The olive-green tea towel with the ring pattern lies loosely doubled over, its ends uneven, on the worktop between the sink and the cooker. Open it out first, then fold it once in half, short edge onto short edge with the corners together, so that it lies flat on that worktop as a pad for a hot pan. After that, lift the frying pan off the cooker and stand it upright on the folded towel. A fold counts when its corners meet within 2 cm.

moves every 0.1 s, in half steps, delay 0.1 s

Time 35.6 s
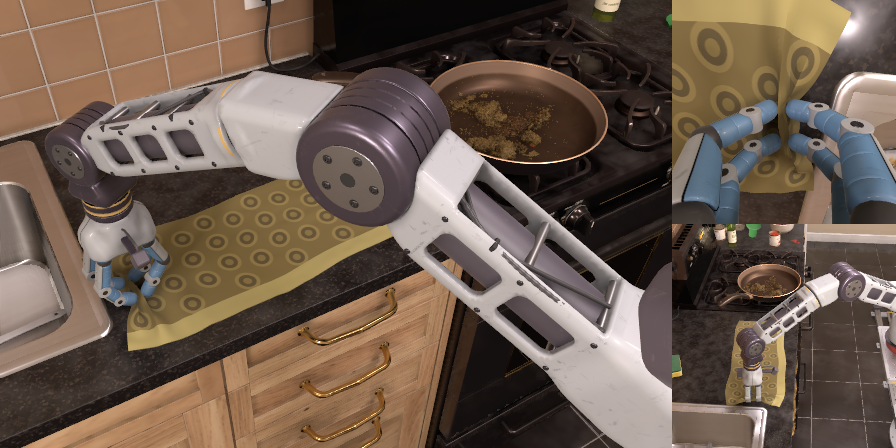C544 R431689412500600500421500439000t519491643i518506642m482508643r482493643e509594370

Ri500468479
Rm500466477
Rt500524486
R501492502i500468478r500534477
R505476503
R514460510m500465476
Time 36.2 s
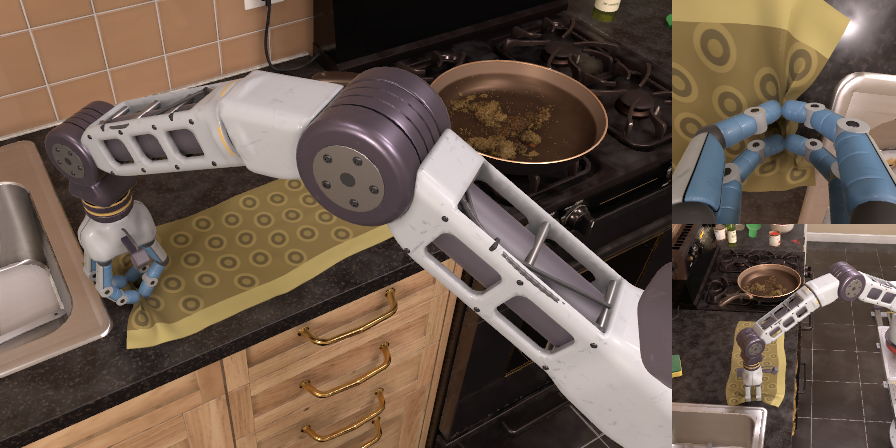C544 R431688412500600500421500439000t518491643i518506642m482508643r482493643e509594370

R523454516t500525485i500467477r500534476
R527456522
R527464522
R519478515
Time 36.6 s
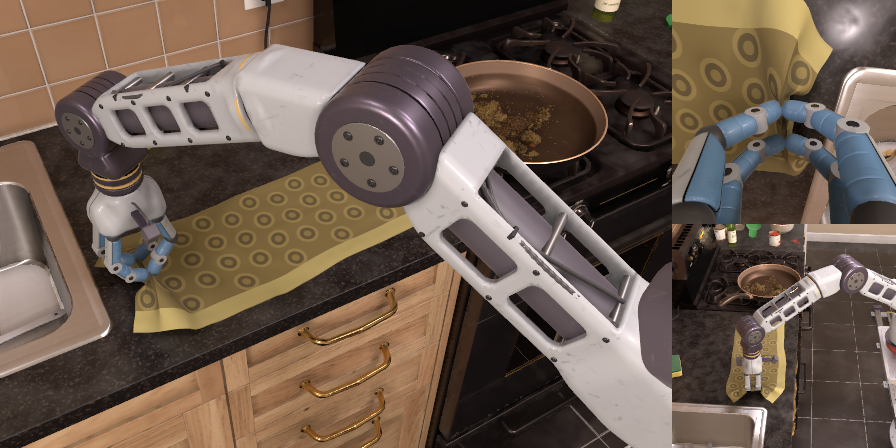C544 R436678416500600500421500439000t518492643i518506642m482508643r482493643e514587371

hold
hold
R500498500
hold
hold
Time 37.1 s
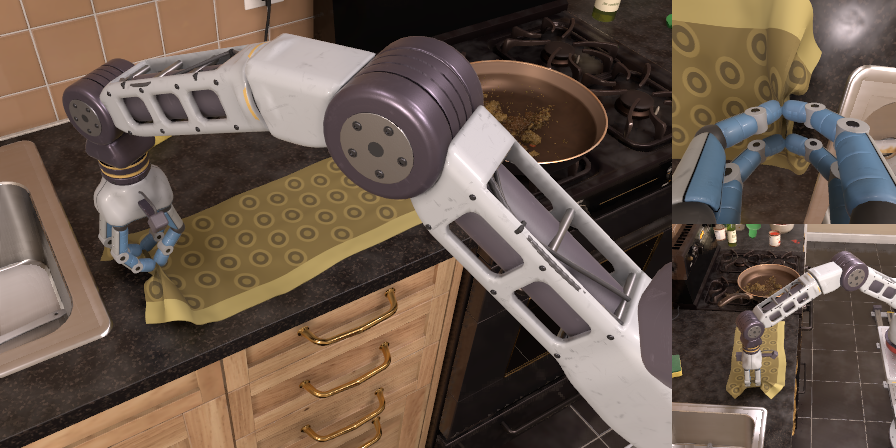C544 R437677417500600500421500439000t518492643i518506642m482508643r482493643e515587371

hold
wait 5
R518496509
R540492519
R565484534
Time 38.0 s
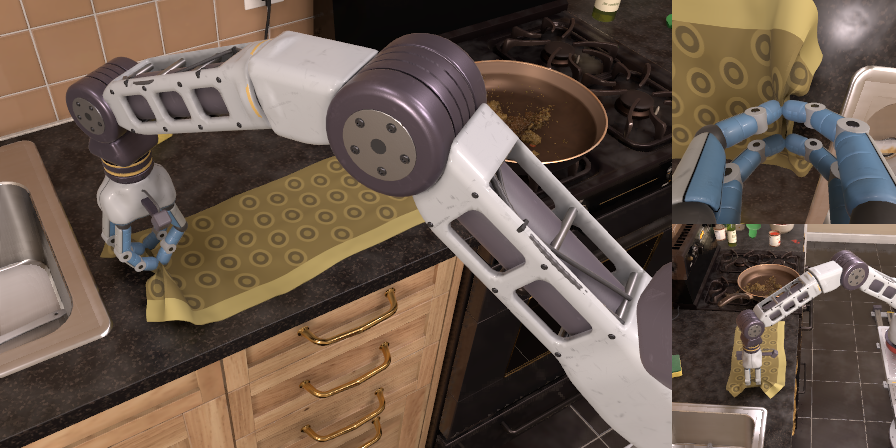C544 R441676419500600500421500439000t518492643i518506642m482508643r482493643e518584372

R580484542
R591486549
R590494551501502498500
R591500553501504498500
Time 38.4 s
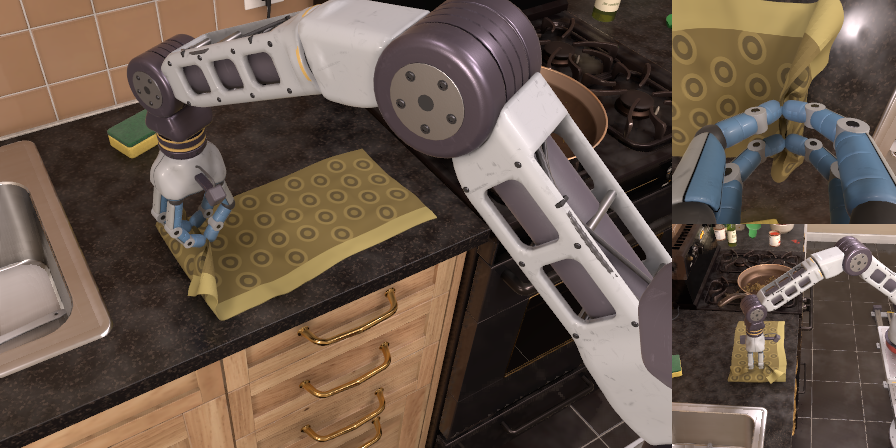C544 R458674428500600500420500440000t518492643i518506642m482508643r482493643e528576375

R591502555500504500500
R590504557500504500500
R588504557500504500500
R589504555501506498500
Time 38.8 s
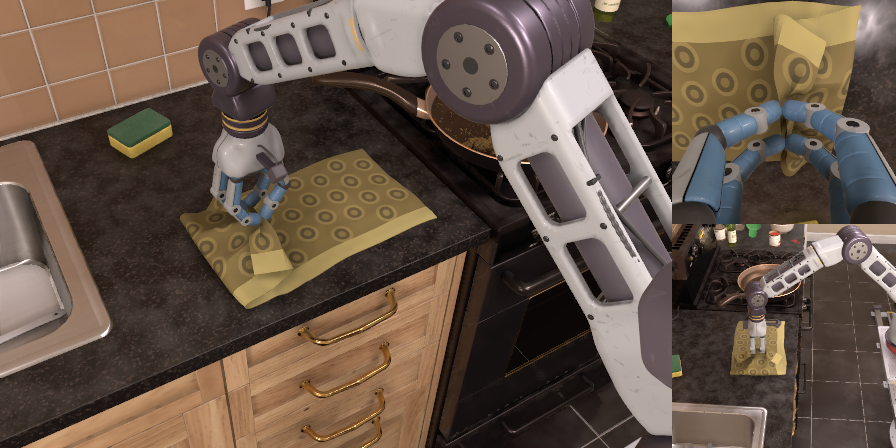C544 R477675440499600500419499442000t518492643i518506642m482508643r482493643e538572379

R591504555501506498500
R588506557
R590504557500504500500
R589504555500506500500
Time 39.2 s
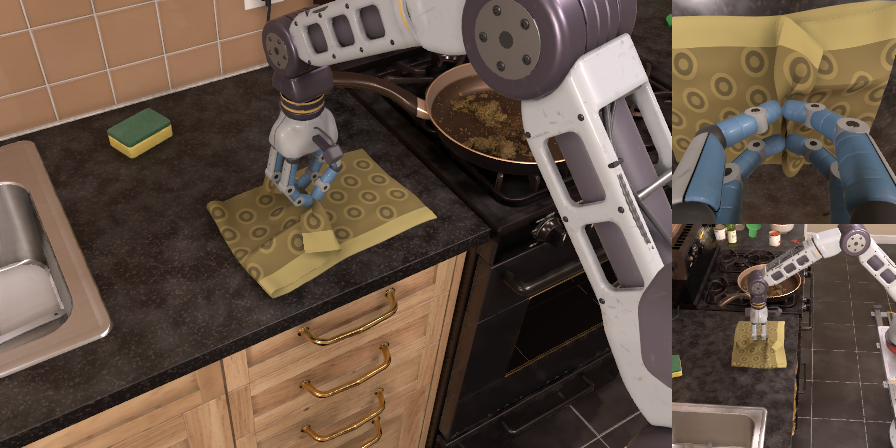C544 R495676451500600500417500445000t518492643i518506642m482508643r482493643e546570385

R584504551
R567504543501504498500
R548502529
R525502515
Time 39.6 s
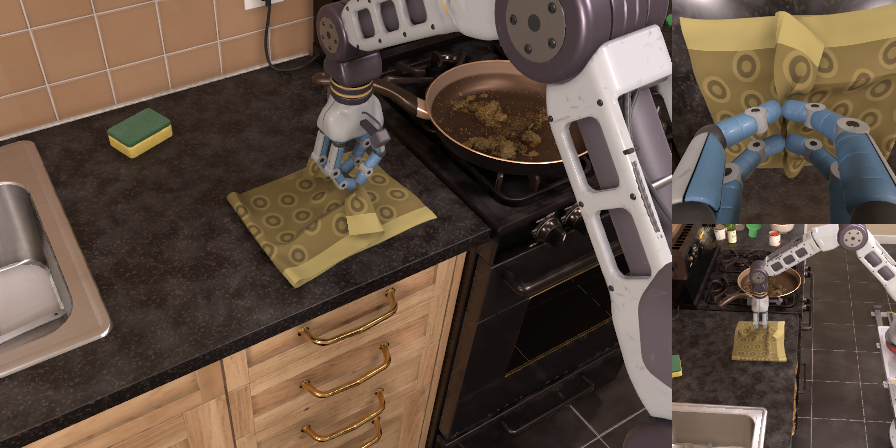C544 R509676460500600500415500447000t518492643i518506642m482508643r482493643e553570389

R509502504
hold
hold
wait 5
R512508509
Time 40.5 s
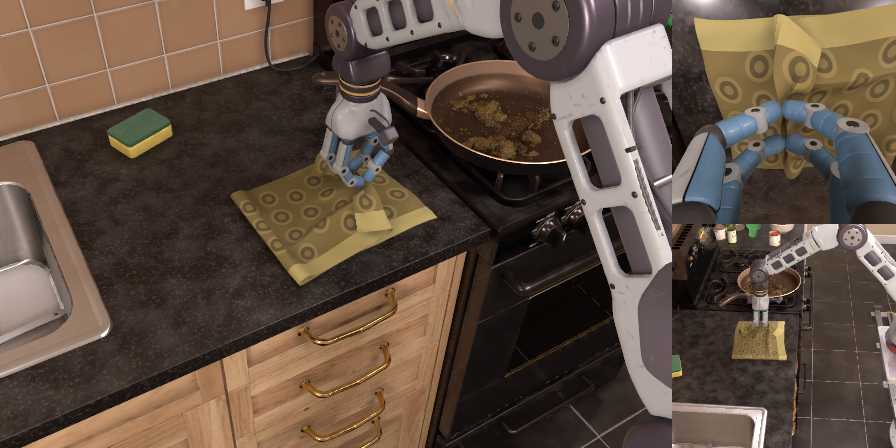C544 R510676461500600500415500447000t518492643i518506642m482508643r482493643e553570389

R526516519
R538524529
R540526529
R536528526
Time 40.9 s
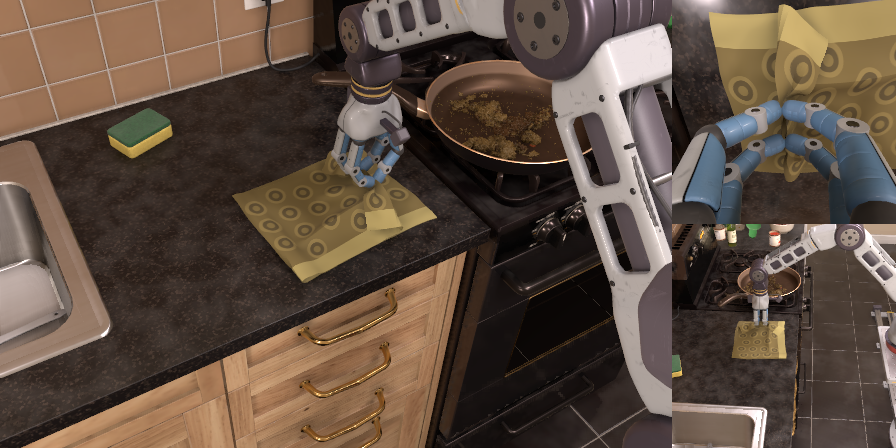C544 R516680465500600500415500447000t518492643i518506642m482508643r482493643e555571392

R529526522
R524526517
R519522513
R511514507
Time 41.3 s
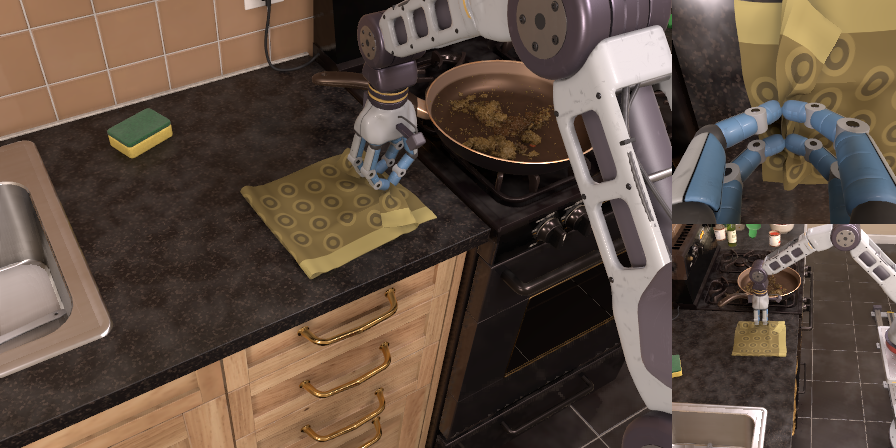C544 R522686469500600500415500447000t518492643i518506642m482508643r482493643e557575396

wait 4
Rt500519490i500472483m500471482r500529482
R500498500t500492503i500502502m500500501r500499501
Rt500459505i500543507m500541506r500458506
R500496500t500450504i500558504m500556503r500443503
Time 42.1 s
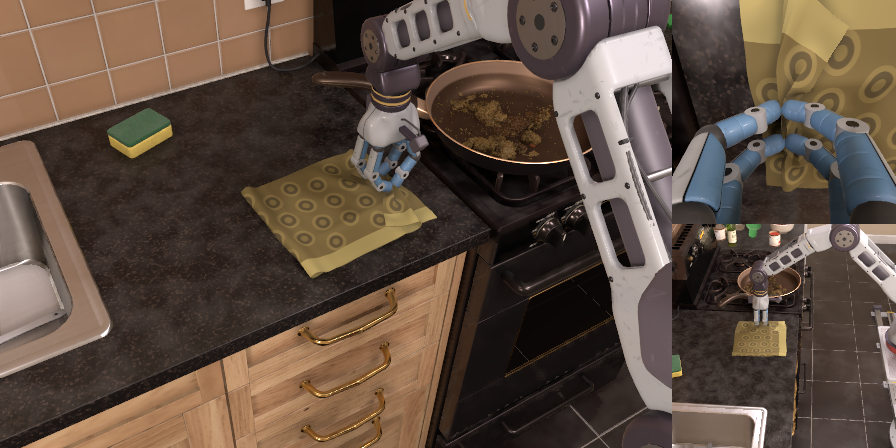C544 R523686470500600500415500447000t518491644i518506643m482508644r482493643e557575397

Rt500455500i500554501m500554500r500445500
R500496500t500477497i500528496m500528496r500471496
Rm500509498r500490498
R500496500i500502499
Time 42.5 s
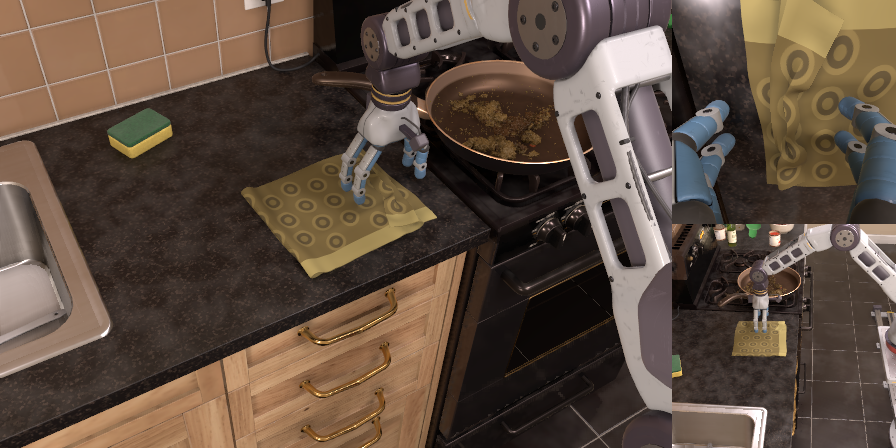C544 R523686470500600500415500447109t518437647i518563647m482563647r482436647e557575397

R500492500
R501482498r500501500
R499466498
R495454497500504500500
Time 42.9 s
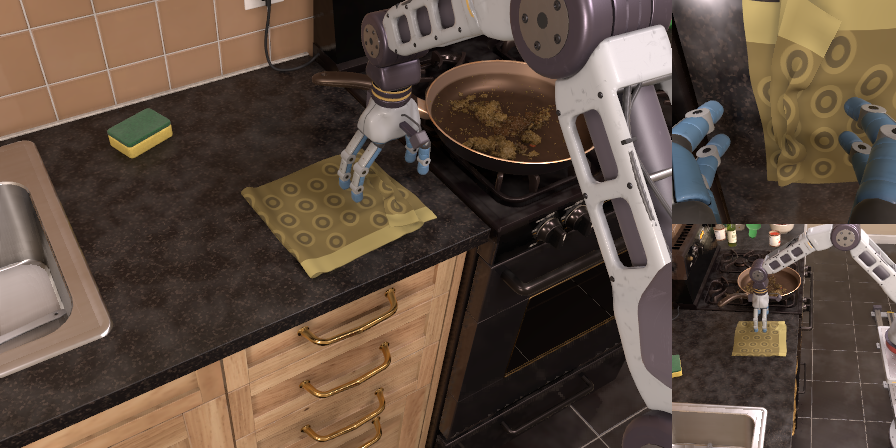C544 R523683469500600500415500447112t518436646i518564646m482564647r482436647e558573395

R487456493500518500500
R483468487500538500500
R476480483500556500500
R470486480500568500500
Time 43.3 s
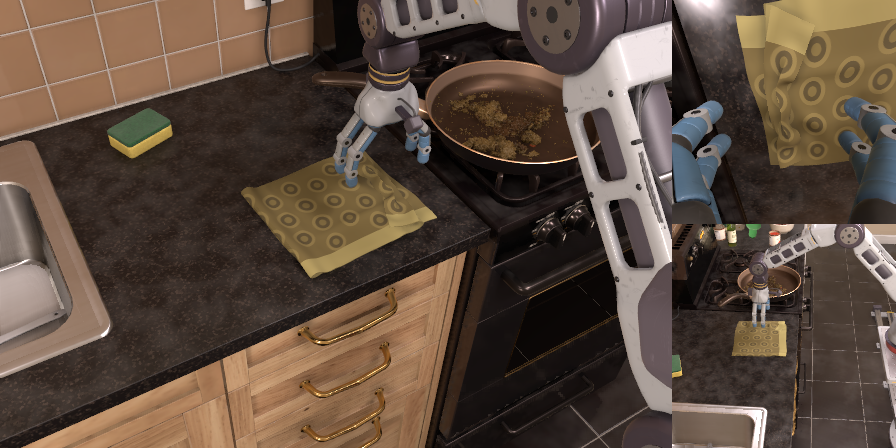C544 R521676468500600500409500459112t518436646i518564646m482564647r482436647e558571392

R465492476500574500500
R463494476500576500500
R461498475499576502500
R460504473499576502500
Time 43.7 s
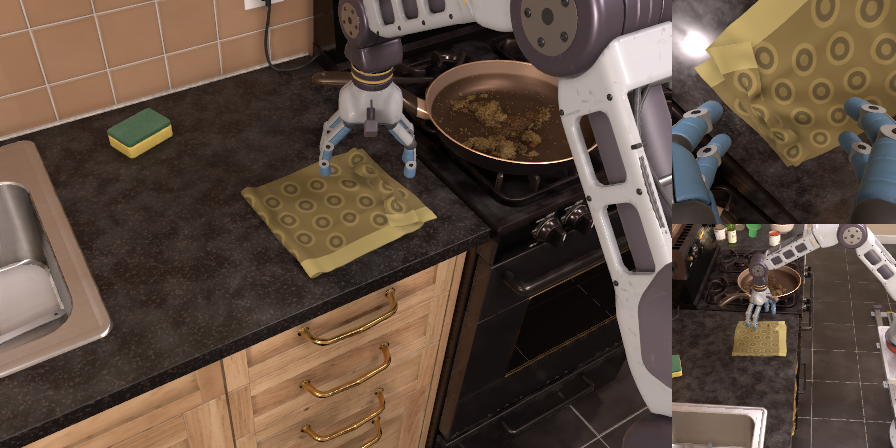C544 R513674463501600500401501515112t518436646i518564646m482564647r482436647e554569389

R450516464500576500500
R440528459500576500500
R437534456500574500500
R442536460500568500500
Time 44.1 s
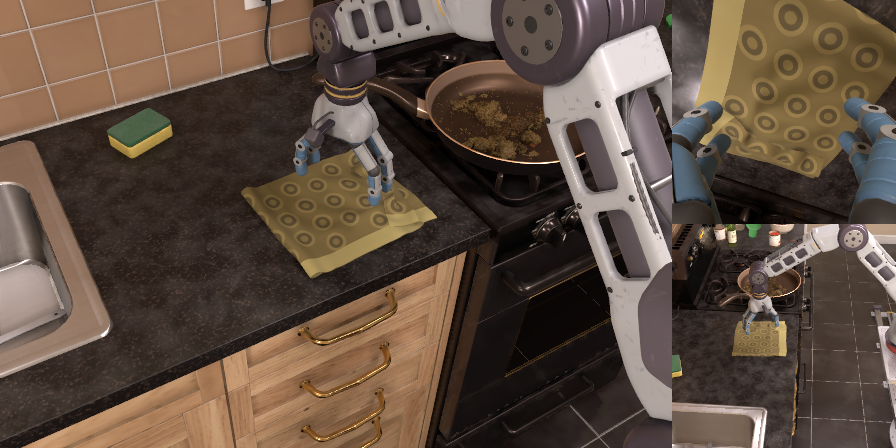C544 R504676456500600500419500558112t518436646i518564646m482564647r482436647e550570387

R462536473500550500500
R487534493501528502500
R511532507501512502500
R525528515
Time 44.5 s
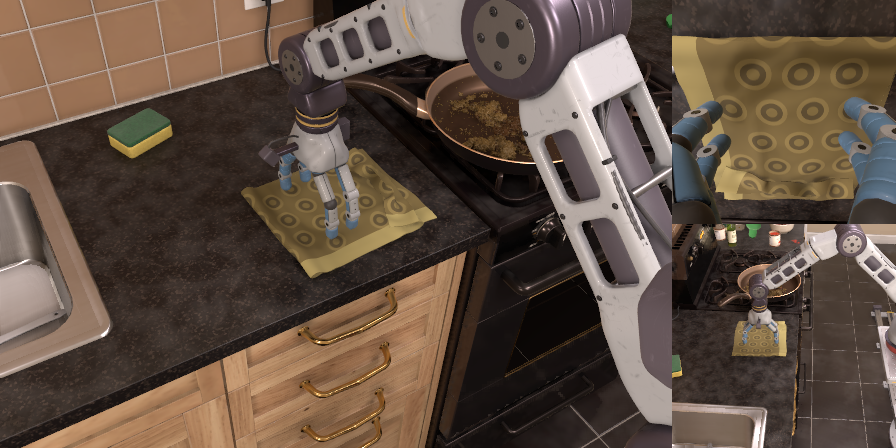C544 R496684451500600500445500584112t518436646i518564646m482564647r482436647e545573387

R538516522
R546504529
R551500532
R551500534
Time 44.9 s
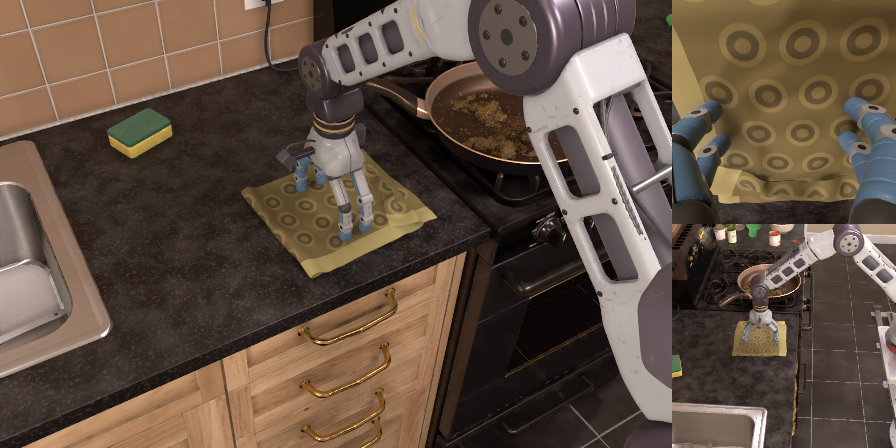C544 R504687456500600500446500584112t518436646i518564646m482564647r482436647e549573391

R551500534
R551500532
R551500532
R553500533
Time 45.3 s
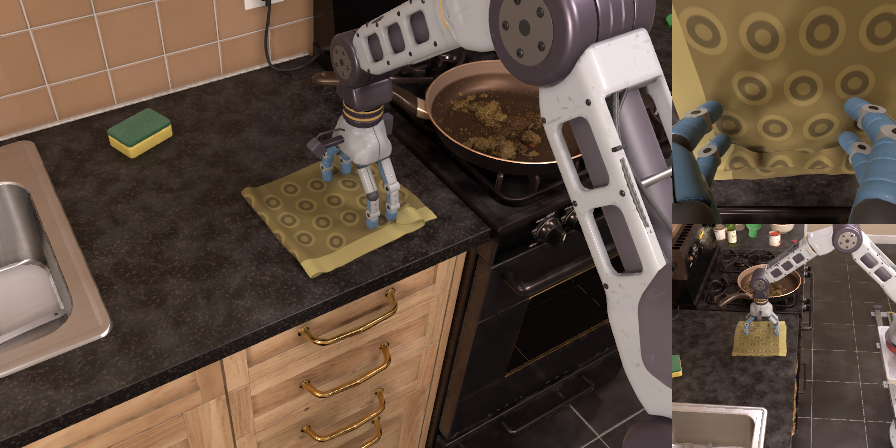C544 R515688463500600500446500584112t518436646i518564646m482564647r482436647e554574394

R553500533
R551496532
R548482531
R543464526
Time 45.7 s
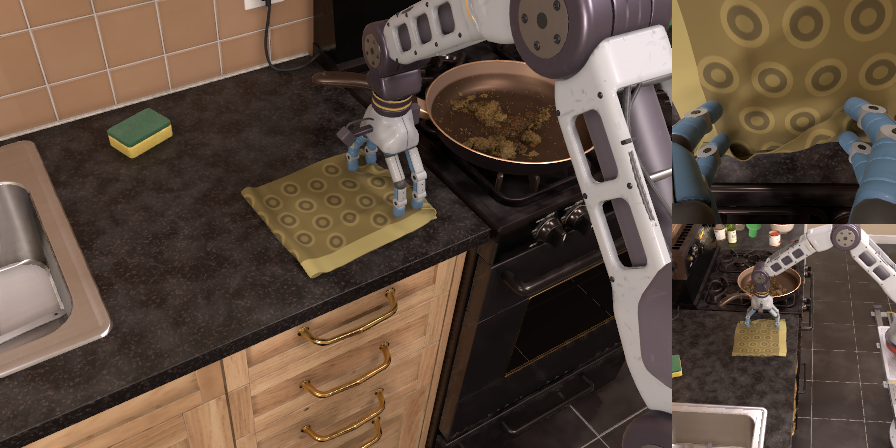C544 R525687470500600500446500584112t518436646i518564646m482564647r482436647e559574397

R528436518
R516416510
R507404504
R503406503
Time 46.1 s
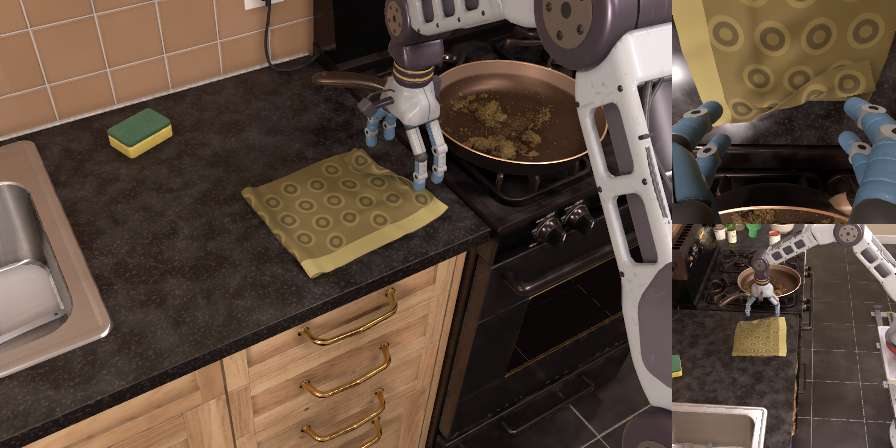C544 R530673473500600500446499584112t518436646i518564646m482564647r482436647e563569393

R501424502
R502446501
R502472501
hold
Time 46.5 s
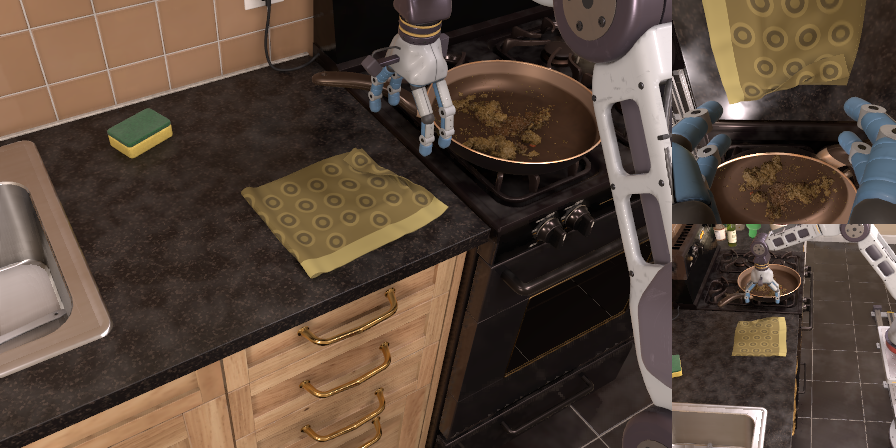C544 R531659473500600500446499584112t518436646i518564646m482564647r482436647e565566390

hold
hold
R495506497498482499500t500502500i500498500m500499500r500502500
R489512493498464499500t500506500i500494500m500495500r500505500
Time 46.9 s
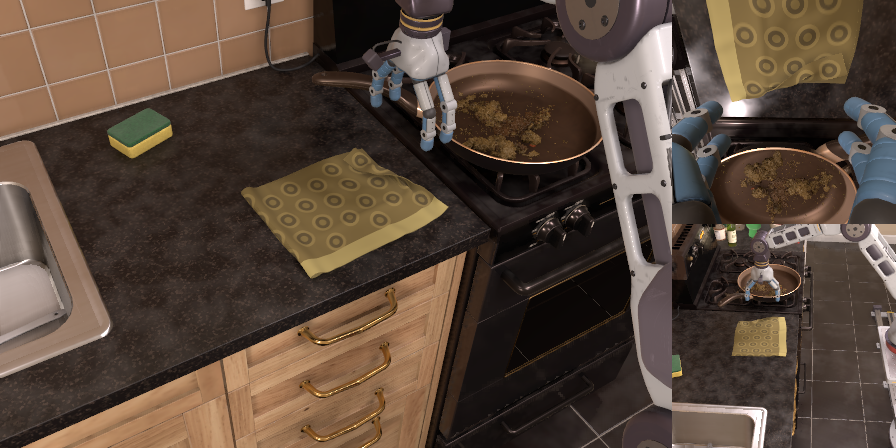C544 R531658473500600500446500584112t518436646i518564646m482564647r482436647e564567390

R484518492500448500500t500509500i500491500m500492500r500509500
R480520489500440500500t500511500i500489500m500490500r500511500
R480522489500436500500t500509500i500489500m500489500r500511500
R483522487500436500500i500488500m500488500r500511500
